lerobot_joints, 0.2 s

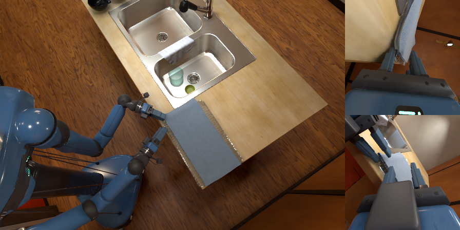R joints -53 24 88 32 -33 -90, 455 380 1006, 35 93 -12, 49 -7 87, 42. L joints 63 -4 123 66 -82 -147, 428 463 955, 95 -12 -30, 29 -3 96, 38. Torso joints 603. Camera 651 130 2061, -15 30 -94, 97 22 -8
{"right_j1.pos": -52.6, "right_j2.pos": 23.8, "right_j3.pos": 88.1, "right_j4.pos": 31.5, "right_j5.pos": -33.0, "right_j6.pos": -90.5, "right_grip.pos": 45, "left_j1.pos": 63.5, "left_j2.pos": -4.4, "left_j3.pos": 122.8, "left_j4.pos": 65.6, "left_j5.pos": -82.3, "left_j6.pos": -146.8, "left_grip.pos": 41, "t1.pos": 603.1}

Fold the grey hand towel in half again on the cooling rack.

{"right_j1.pos": -52.6, "right_j2.pos": 23.7, "right_j3.pos": 88.2, "right_j4.pos": 31.5, "right_j5.pos": -33.1, "right_j6.pos": -90.4, "right_grip.pos": 45, "left_j1.pos": 64.1, "left_j2.pos": -4.2, "left_j3.pos": 122.4, "left_j4.pos": 67.8, "left_j5.pos": -81.6, "left_j6.pos": -147.3, "left_grip.pos": 41, "t1.pos": 603.2}
